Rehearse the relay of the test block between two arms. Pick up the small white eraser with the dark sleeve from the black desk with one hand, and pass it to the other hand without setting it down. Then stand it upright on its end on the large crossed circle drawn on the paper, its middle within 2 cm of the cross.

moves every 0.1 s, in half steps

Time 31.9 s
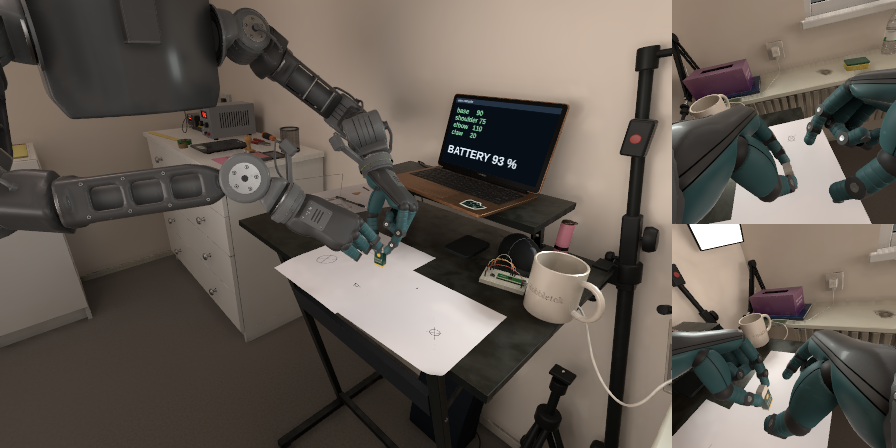C524 R513570390547571553575500434033t515513625i515580626m506543574r490540567e381539363 L522575398478593472424501564005t515468624i516439625m507455563r490458556e507537517

R514508514 L490496529502510502500
L497498510
hold
hold
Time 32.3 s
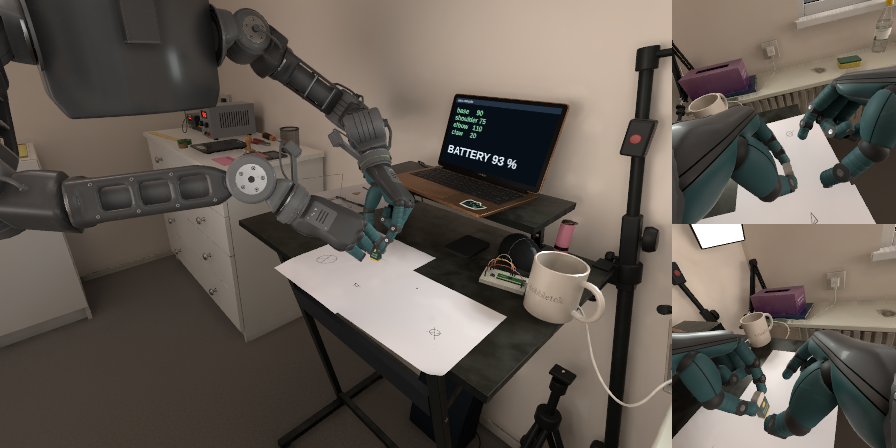C524 R514571391547571553575500434033t515513625i515580626m506543574r490540567e383540365 L521575400476593473425500567006t515468624i516439625m507455563r490457556e508534521

R508512511t500505500i500495500e506512515
R515524522
R520532529t500505500i500495500
R521530523t500505500i500495500
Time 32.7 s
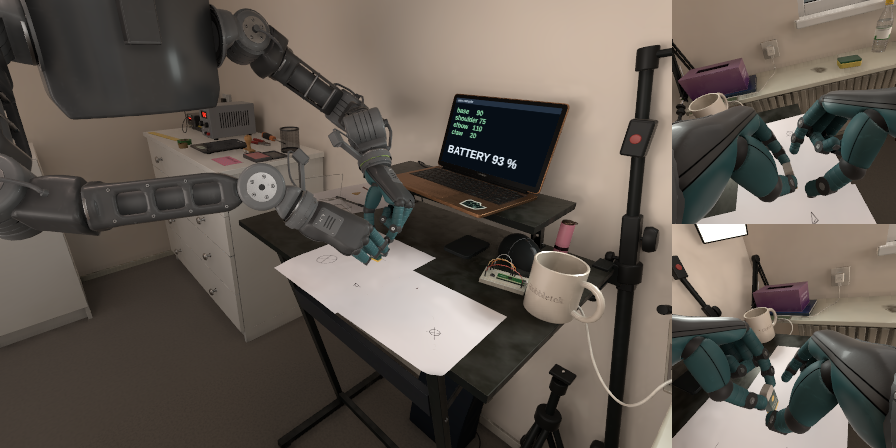C524 R516575395547571553575500434026t515518625i515575626m506543574r490540567e385542368 L521575400476593474425500567006t515468624i516439625m507455563r490457556e508534521

R517528519t500505500i500495500
R512522516t500501500i500498500r500500499
R507512509t500506499i500493499m500500499r500500498
Rt500502500i500499500m499500500r500500499
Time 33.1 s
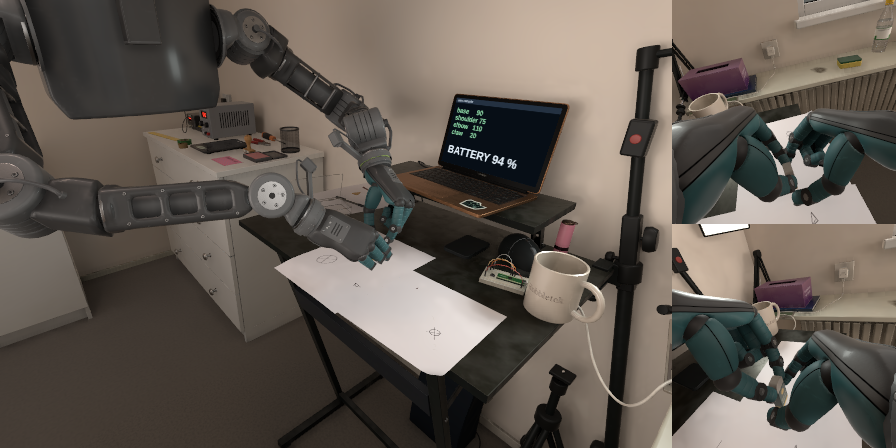C524 R519579399547571553575500434017t515524624i515568625m506543574r490540565e388543372 L521575400476593474425500567006t515468624i516439625m507455563r490457556e508534521

Rr500500501
Rr500500501
Rt499505500i499495500
Rt499506500m501500500
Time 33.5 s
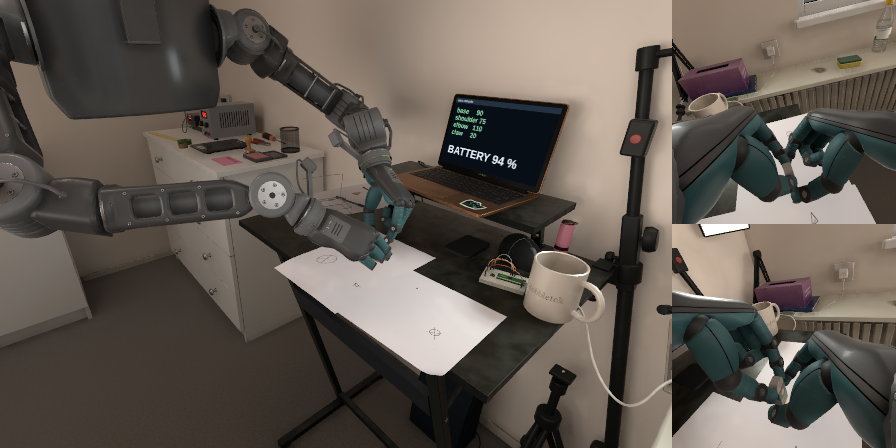C524 R519579398547571553575500434016t515525625i515569626m506543574r490540566e388543372 L521575400476593474425500567006t515468624i516439625m507455563r490457556e508534521

Rt500506500i500494500
Rt500505500i500494500
Rt500505500i500494500
Rt500501500i501494500
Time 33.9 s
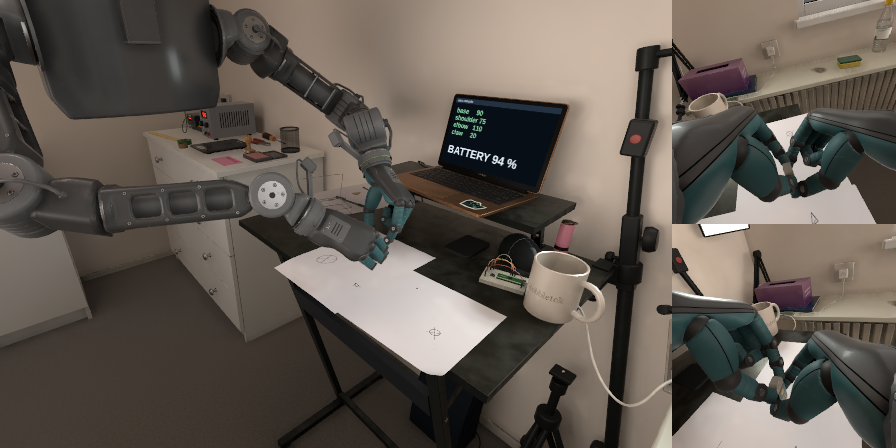C524 R519579398547571553575500434007t515531625i515562626m507543574r490540566e388543372 L521575400476593474425500567006t515468624i516439625m507455563r490457556e508534521

Rt501505498i501495498
Rt501510497i502491497m500500498r500500498
Rt501515495i502487495m500500497r500500497
R500500500m500500497r500500497
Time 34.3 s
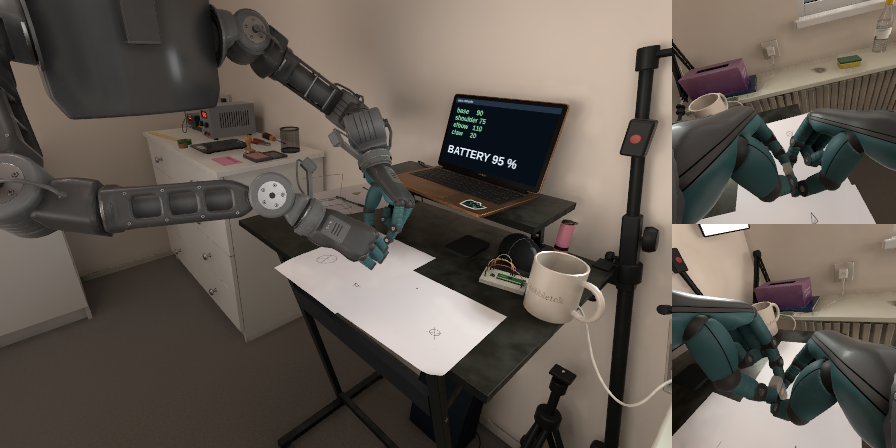C524 R519579398547571553575500434005t515532624i516561626m507543572r490540564e388543372 L521575400476593474425500567006t516468624i516439625m507455563r490457556e508534521

Rm500500497r500500497
Rm500500497r500500497
Rm500500497r500500497
hold
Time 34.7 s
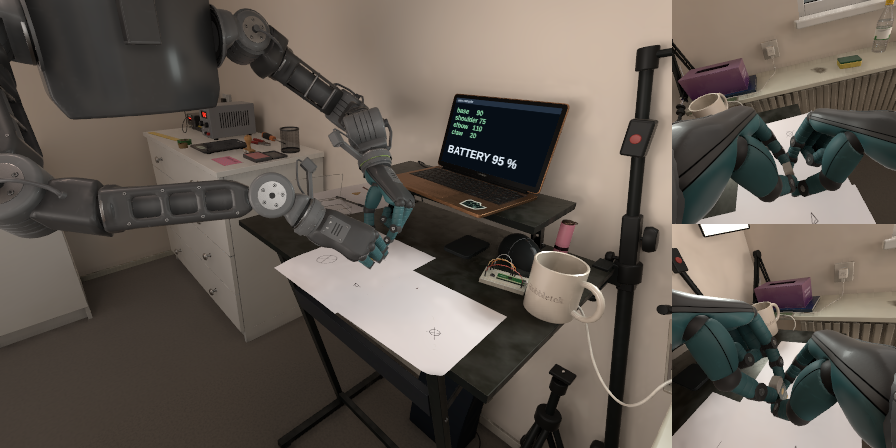C524 R519579398547571553575500434005t515532624i515561625m507544569r490540560e388543372 L521575400476593474425500567006t516468624i516439625m507455563r490457556e508534521

Rm500500497r500501497
Lt501491498i501509497
Rm500500497r500501498 Lt500497499i500503499
Lt500501500i500499500
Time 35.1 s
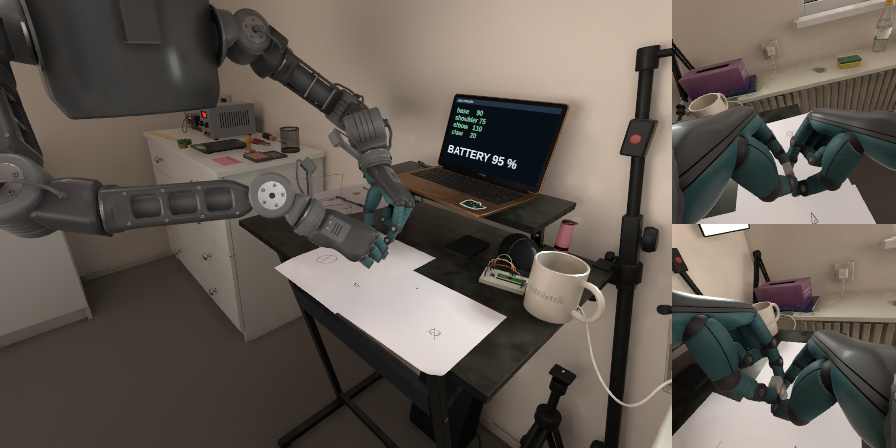C524 R519579398547571553575500434005t515532624i515561625m507544565r490542557e388543372 L521575400476593474425500567007t516468624i516438625m507455563r490457556e508534521

Rt502513496m500501497r500501498 Lt500503500i500497500
Lt500505500i500495500
Lt500512500i500489500m500502503r500502504
Lt500513500i500487500m500501506r500501505
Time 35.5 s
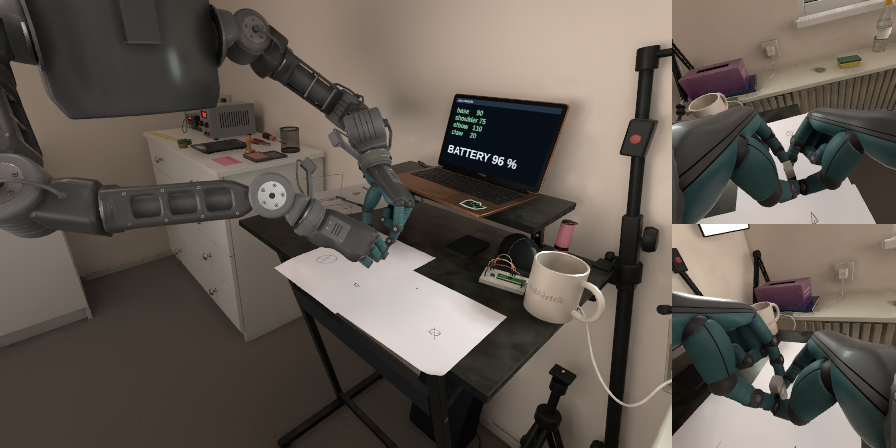C524 R519579398547571553575500434005t515532624i515561626m507545563r490542556e388543372 L521575400476593474425500567014t515474624i516434625m507455563r490458557e508534521

Lt500507500i499488500m500500506r500501505
Lt500501500i499491500m500500506r500501506
Lt500498500i499499500m500500505
Li500504500m500501504r500501504
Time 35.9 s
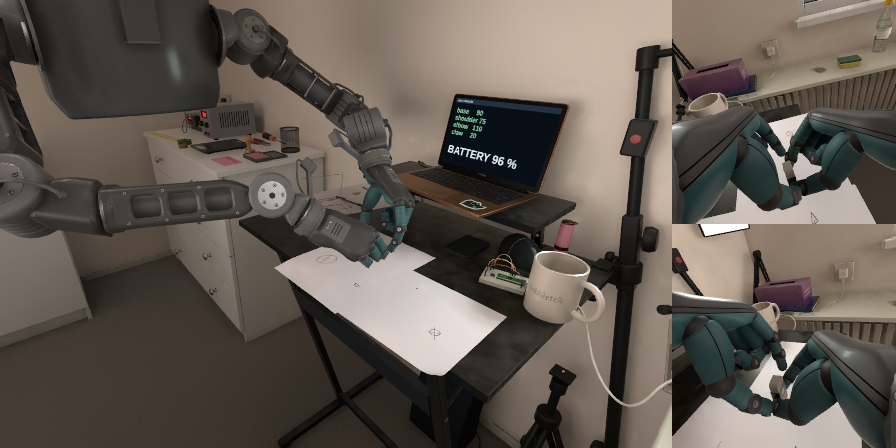C524 R519579398547571553575500434005t515532624i515561626m507545563r490542556e388543372 L521575400476593474425500567026t515480624i515423625m507456572r490460565e508534521

hold
hold
Lm500500501
L502496500
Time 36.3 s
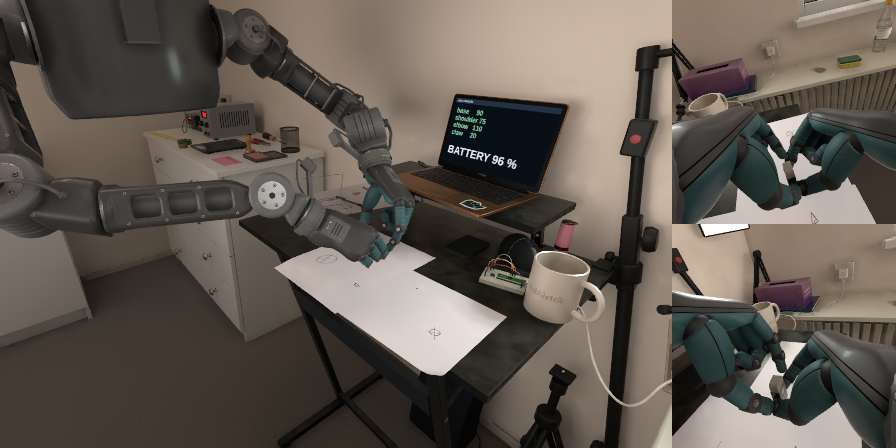C524 R519579398547571553575500434005t515532624i515561626m507545563r490542556e388543372 L521575400476593474425500567023t515480624i515426625m507457574r490460566e508534521

L507476507e511480510
R498500502 L512450516
R484502512500494500500 L512428530
R468506524500488500500 L503418545
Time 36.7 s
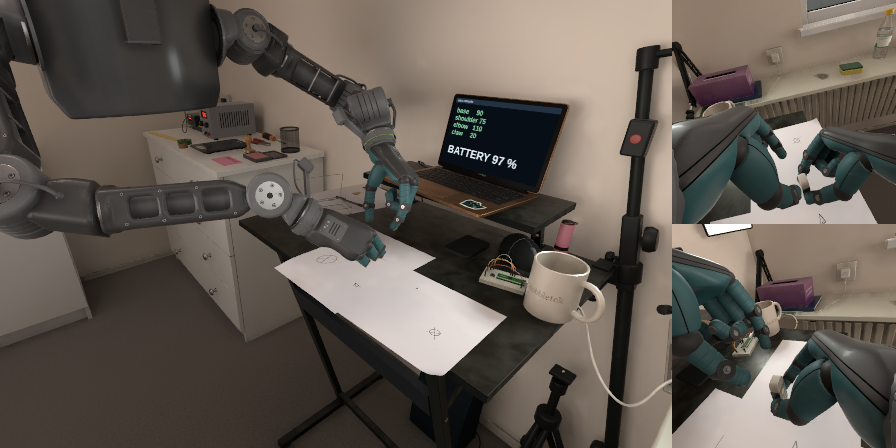C524 R517579400545571554577500436005t515532624i515561626m507545563r490542556e387544372 L523563404476593473425500566023t515480624i515426625m507457574r490460566e511528524

R448510535500482500500 L485422562
R439510543500478500500 L471432570
R441510544502478500500 L468450564
R450510537502480500500 L472464550
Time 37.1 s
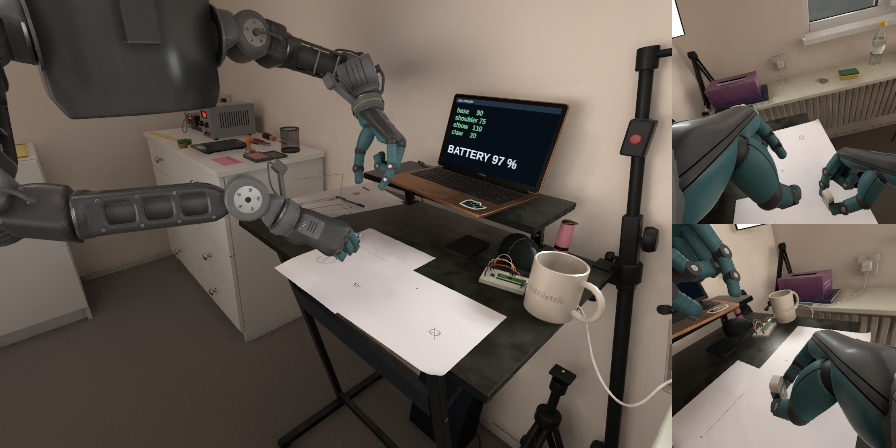C524 R506581408538571559584500446005t515532624i515561626m507545563r490542556e379544367 L518551416477593473425500566023t515480624i515426625m507457574r490460566e513509538

R457510532500482500500 L475470543
R454512534500482500500 L474470541e498330524
R450522539500480500500 L471468544e483324516
R452530533500480500500 L478472541e470362510
